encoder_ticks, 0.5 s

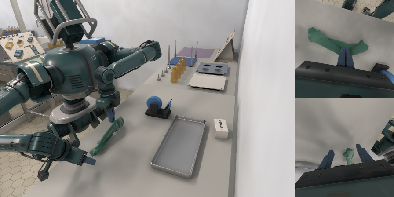R joints 68 69 -71 104 115 -80 -75, 403 -251 915, -15 55 -82, -97 -26 0, 70. L joints 103 6 -95 101 -78 84 -70, 350 -58 965, 0 0 -100, -26 96 0, 2. Torso joints 353. Base. Camera 933 -485 1440, -57 67 -48, 77 63 -5
2822,2835,1244,3227,3360,1135,1196,70,3225,2116,970,3202,1166,3005,1247,2,353,0,0,2048

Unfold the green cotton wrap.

2822,2835,1244,3227,3360,1135,1196,70,3223,2123,971,3170,1167,3015,1210,3,353,0,0,2048
